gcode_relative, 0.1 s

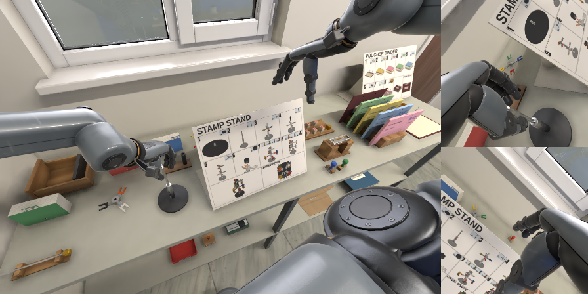R 421 -436 378, 0 0 -100, 100 0 0, 96, tips 17 -13 122, 29 106 124, 6 107 125, -18 107 121. L 495 -61 176, 0 -1 -100, -66 75 0, 28, tips 17 -25 123, 26 -70 125, 6 -70 124, -13 -40 66. Base. Camera 120 -40 621, 61 -35 -72, -49 -87 0

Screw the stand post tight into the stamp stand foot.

T2 G91 G1 X0.7 Y0.4 Z0.1 A-0.1 B0.6 C1.4 S44.1
